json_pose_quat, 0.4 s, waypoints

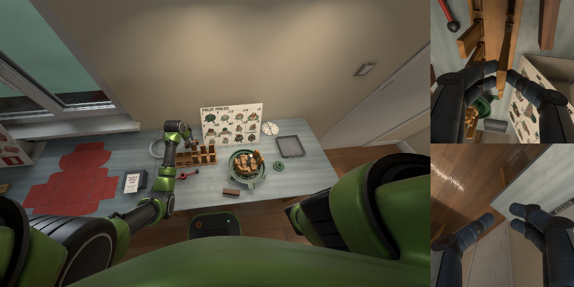R 149 -701 313, 14 -11 -98, 64 77 0, 19, tips 0 -19 145, 12 18 146, -12 18 146. L 591 88 172, -9 -26 -96, 100 -1 -9, 6, tips 0 11 144, 12 -12 146, -12 -12 146. Base. Head -6 59. Camera 100 -9 950, 51 -5 -86, -10 -99 0
{"right": {"position": [0.149, -0.701, 0.313], "rotation": [0.083, 0.341, 0.936, -0.030], "gripper": 0.019, "thumb": [0.000, -0.019, 0.145], "index": [0.012, 0.018, 0.146], "middle": [-0.012, 0.018, 0.146]}, "left": {"position": [0.591, 0.088, 0.172], "rotation": [0.060, 0.700, 0.700, -0.127], "gripper": 0.006, "thumb": [0.000, 0.011, 0.144], "index": [0.012, -0.012, 0.146], "middle": [-0.012, -0.012, 0.146]}, "base": [0.000, 0.000, 0.000], "head": [-0.101, 1.029]}

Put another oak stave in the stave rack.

{"right": {"position": [0.150, -0.701, 0.313], "thumb": [0.000, -0.018, 0.145], "middle": [-0.012, 0.017, 0.146]}, "left": {"position": [0.588, 0.088, 0.140], "rotation": [0.063, 0.699, 0.701, -0.124], "gripper": 0.000, "thumb": [0.000, -0.006, 0.136], "index": [0.012, 0.004, 0.139], "middle": [-0.012, 0.002, 0.139]}}
